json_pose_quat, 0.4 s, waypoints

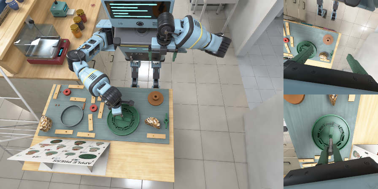R 570 -107 176, -1 0 -100, 97 23 0, 15. L 344 123 396, 0 0 -100, 0 100 0, 110. Base. Camera 893 87 1051, -45 -7 -89, -8 100 -4
{"right": {"position": [0.570, -0.107, 0.176], "rotation": [0.002, -0.621, -0.783, 0.001], "gripper": 0.015}, "left": {"position": [0.344, 0.123, 0.396], "rotation": [0.000, 0.000, 1.000, -0.001], "gripper": 0.110}, "base": [0.000, 0.000, 0.000]}

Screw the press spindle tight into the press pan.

{"right": {"position": [0.570, -0.108, 0.177], "rotation": [0.002, -0.836, -0.549, 0.005], "gripper": 0.001}, "left": {"rotation": [0.000, 0.000, 1.000, 0.000]}, "base": [-0.001, 0.000, 0.000]}
